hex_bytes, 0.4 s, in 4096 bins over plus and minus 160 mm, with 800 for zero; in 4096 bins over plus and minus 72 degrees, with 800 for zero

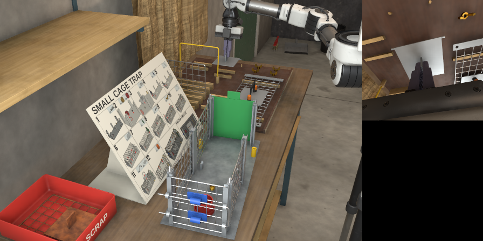R 186 629 1624, -7 98 -16, 92 0 -39, 3. Base. Camera 732, -1 51 86, 100 2 0

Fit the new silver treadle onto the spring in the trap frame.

6CC9554AD800800800FFD800800800
